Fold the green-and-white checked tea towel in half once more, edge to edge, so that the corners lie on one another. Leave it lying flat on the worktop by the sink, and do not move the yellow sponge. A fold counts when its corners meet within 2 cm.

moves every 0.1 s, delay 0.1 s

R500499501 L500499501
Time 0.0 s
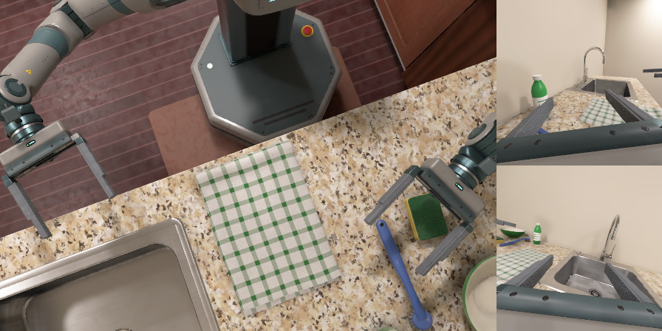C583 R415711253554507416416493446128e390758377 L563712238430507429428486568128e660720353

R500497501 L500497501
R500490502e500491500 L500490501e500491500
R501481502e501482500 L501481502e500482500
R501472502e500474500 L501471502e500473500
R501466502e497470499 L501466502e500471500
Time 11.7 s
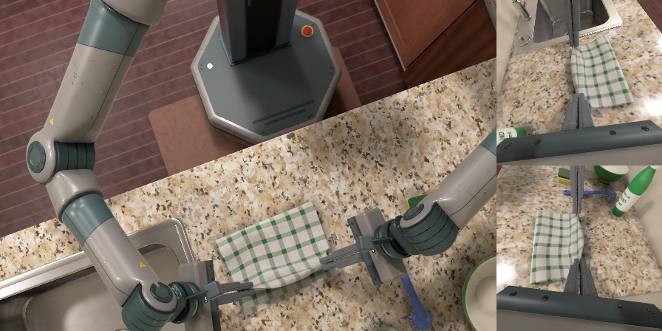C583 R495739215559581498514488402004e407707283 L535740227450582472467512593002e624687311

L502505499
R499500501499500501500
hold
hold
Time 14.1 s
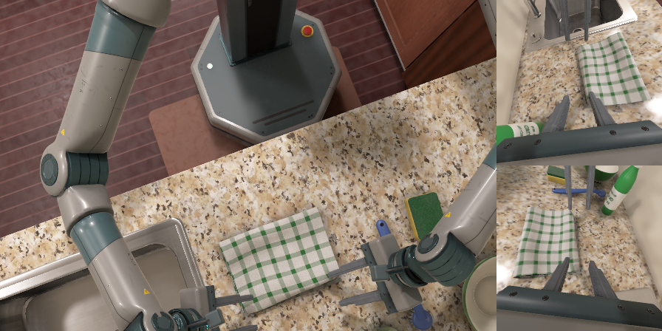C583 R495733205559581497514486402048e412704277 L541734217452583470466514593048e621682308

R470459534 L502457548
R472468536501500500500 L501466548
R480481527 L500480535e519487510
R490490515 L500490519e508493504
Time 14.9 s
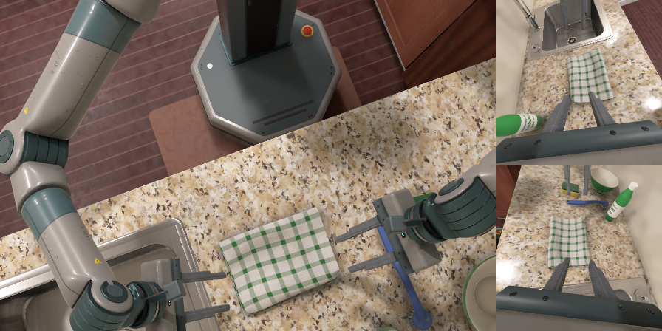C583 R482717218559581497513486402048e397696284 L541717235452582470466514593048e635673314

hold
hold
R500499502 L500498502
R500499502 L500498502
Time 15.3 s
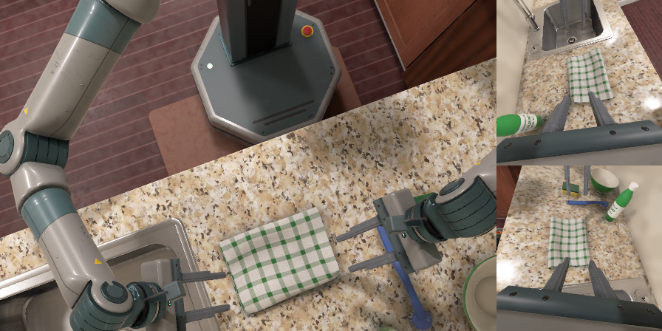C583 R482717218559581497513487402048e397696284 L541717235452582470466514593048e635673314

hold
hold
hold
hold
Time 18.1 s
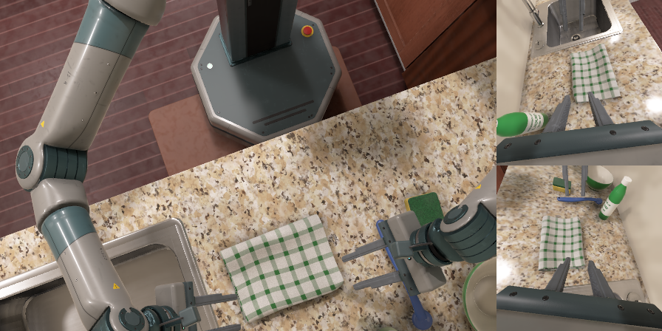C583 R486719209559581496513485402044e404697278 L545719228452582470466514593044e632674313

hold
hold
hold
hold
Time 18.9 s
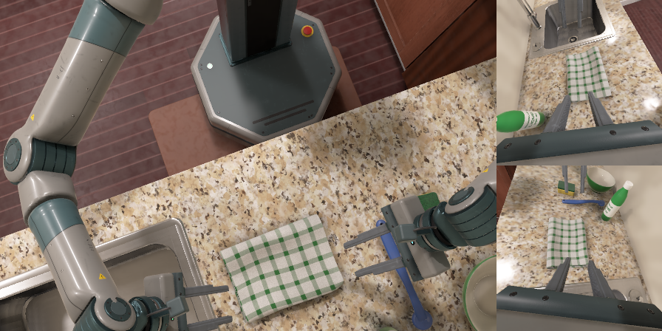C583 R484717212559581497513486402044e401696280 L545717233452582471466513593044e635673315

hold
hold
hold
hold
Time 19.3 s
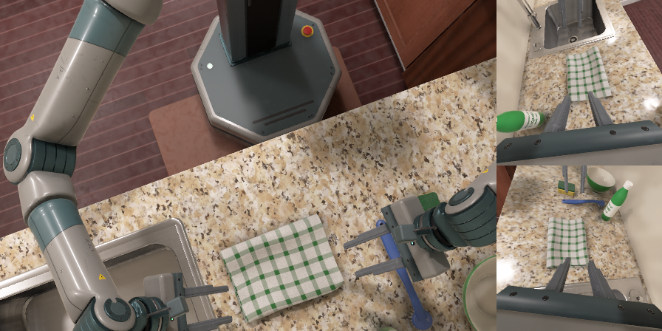C583 R483717212559581497513486402044e401696280 L545717233452582471466513593044e635673314

hold
hold
hold
hold
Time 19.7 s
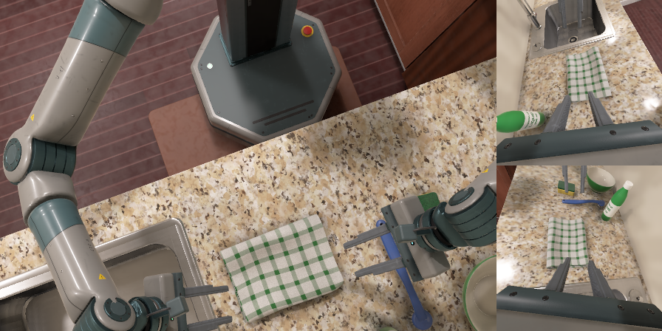C583 R483717212559581497513486402044e401696280 L545717233452582471466513593044e635673314

done
